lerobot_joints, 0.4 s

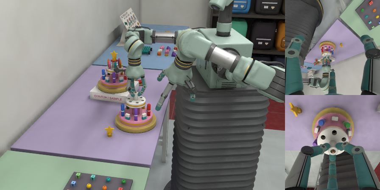R joints 90 17 -84 108 -126 117 7, 426 -16 166, -2 1 -100, -71 -70 1, 18, tips 0 -15 146, 15 9 146, -16 9 146. L joints 21 102 6 117 -85 107 51, 323 380 341, 17 -39 -91, 61 76 -22, 142, tips 0 82 147, 71 -41 147, -71 -41 147. Torso joints 329. Base. Camera 511 1413 831, -8 -90 -43, -100 8 1
{"right_j1.pos": 90.0, "right_j2.pos": 17.2, "right_j3.pos": -84.2, "right_j4.pos": 107.6, "right_j5.pos": -126.5, "right_j6.pos": 116.7, "right_j7.pos": 6.8, "right_grip.pos": 13, "right_thumb_x.pos": 0.0, "right_thumb_y.pos": -15.3, "right_thumb_z.pos": 145.9, "right_index_x.pos": 15.1, "right_index_y.pos": 9.1, "right_index_z.pos": 145.7, "right_middle_x.pos": -15.6, "right_middle_y.pos": 9.2, "right_middle_z.pos": 146.2, "left_j1.pos": 21.0, "left_j2.pos": 102.1, "left_j3.pos": 6.1, "left_j4.pos": 117.0, "left_j5.pos": -85.3, "left_j6.pos": 106.6, "left_j7.pos": 50.9, "left_grip.pos": 100, "left_thumb_x.pos": 0.0, "left_thumb_y.pos": 82.0, "left_thumb_z.pos": 146.6, "left_index_x.pos": 71.1, "left_index_y.pos": -41.0, "left_index_z.pos": 146.5, "left_middle_x.pos": -71.1, "left_middle_y.pos": -41.1, "left_middle_z.pos": 146.5, "t1.pos": 328.8, "forward.pos": 0.0, "left.pos": 0.0, "turn_left.pos": 0.0}

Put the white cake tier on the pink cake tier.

{"right_j1.pos": 89.1, "right_j2.pos": 17.3, "right_j3.pos": -84.7, "right_j4.pos": 107.8, "right_j5.pos": -127.2, "right_j6.pos": 116.0, "right_j7.pos": 7.2, "right_grip.pos": 2, "right_thumb_x.pos": -1.0, "right_thumb_y.pos": -1.3, "right_thumb_z.pos": 138.9, "right_index_x.pos": -2.8, "right_index_y.pos": 0.6, "right_index_z.pos": 135.7, "right_middle_x.pos": 6.0, "right_middle_y.pos": -3.3, "right_middle_z.pos": 131.2, "left_j1.pos": 21.1, "left_j2.pos": 102.1, "left_j3.pos": 6.1, "left_j4.pos": 117.0, "left_j5.pos": -85.3, "left_j6.pos": 106.7, "left_j7.pos": 50.9, "left_grip.pos": 100, "left_thumb_x.pos": 0.0, "left_thumb_y.pos": 82.0, "left_thumb_z.pos": 146.6, "left_index_x.pos": 71.1, "left_index_y.pos": -41.0, "left_index_z.pos": 146.5, "left_middle_x.pos": -71.1, "left_middle_y.pos": -41.1, "left_middle_z.pos": 146.5, "t1.pos": 328.9, "forward.pos": 0.0, "left.pos": 0.0, "turn_left.pos": 0.0}
